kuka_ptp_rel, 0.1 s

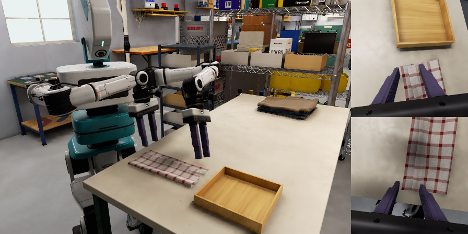R joints 95 -6 -83 101 -94 94 81, 326 121 57, 16 7 -98, 44 -90 1, 50. L joints 105 58 -102 113 -102 67 87, 538 238 61, 46 -11 -88, 40 -86 32, 50. Torso joints 229. Base. Camera 1203 -226 499, -83 44 -34, 48 88 -2

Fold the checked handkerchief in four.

R: PTP_REL {A1 -0.26, A2 0.66, A3 -0.35, A4 0.51, A5 -0.27, A6 -0.22, A7 -0.16}
R: GRIP(9.8)
L: PTP_REL {A1 -0.04, A2 -2.76, A3 -0.06, A4 -2.88, A5 1.71, A6 1.85, A7 -0.93}
L: GRIP(9.8)
